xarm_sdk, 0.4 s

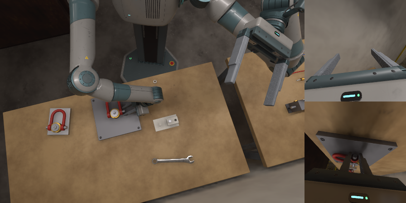R 530 -60 900, 25 -62 -74, 93 37 0, 29. L 533 343 1518, 97 -23 -7, -19 -90 40, 128. Camera 694 118 1976, -22 -3 -98, -13 99 0
right.set_servo_cartesian([529.7, -60.3, 899.9, 179.7, 42.3, 111.5])
right.set_gripper_position(194)
left.set_servo_cartesian([532.7, 343.2, 1518.0, 100.2, -65.9, 67.2])
left.set_gripper_position(850)

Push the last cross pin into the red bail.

right.set_servo_cartesian([526.1, -48.9, 936.7, 179.7, 41.8, 111.5])
left.set_servo_cartesian([532.8, 343.2, 1518.0, 100.1, -66.0, 67.3])
